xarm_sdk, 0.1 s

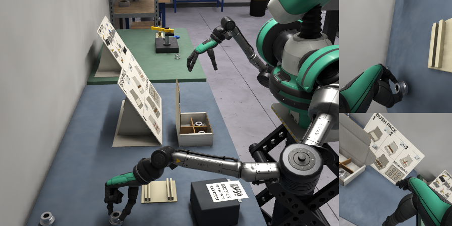R 307 -393 188, 0 0 -100, 100 0 0, 96, tips 15 -12 123, 21 106 124, 4 106 125, -13 107 122, -28 104 102. L 656 332 39, 30 42 -86, -82 58 -1, 14, tips 15 -25 124, 15 -64 125, 7 -44 65, -10 -41 58, -22 -41 52. Base. Camera 548 1037 717, -5 -88 -47, -100 6 -1
right.set_servo_cartesian([306.5, -393.4, 187.6, -180.0, 0.0, 90.0])
right.set_gripper_position(850)
right.move_thumb(14.9, -11.9, 123.1)
right.move_index(21.1, 105.6, 124.2)
right.move_middle(3.9, 106.2, 125.3)
right.move_ring(-12.5, 106.7, 121.6)
right.move_little(-28.2, 104.3, 102.2)
left.set_servo_cartesian([655.6, 331.8, 38.5, -179.7, 31.0, -125.0])
left.set_gripper_position(121)
left.move_thumb(15.2, -25.0, 124.1)
left.move_index(15.1, -63.6, 125.3)
left.move_middle(6.7, -43.7, 65.0)
left.move_ring(-9.9, -41.1, 57.6)
left.move_little(-21.5, -40.6, 51.9)
base.move(0.0, 0.0, 0.0)

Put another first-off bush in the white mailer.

right.set_servo_cartesian([306.3, -393.6, 187.6, -180.0, 0.0, 90.0])
left.set_servo_cartesian([653.7, 332.2, 66.1, -179.7, 31.0, -125.0])
left.set_gripper_position(0)
left.move_thumb(17.0, -43.3, 119.2)
left.move_index(18.1, -47.8, 120.4)
left.move_middle(6.7, -44.7, 63.5)
left.move_ring(-10.0, -41.7, 56.4)
left.move_little(-21.2, -40.7, 51.4)
base.move(0.0, -0.2, 0.0)
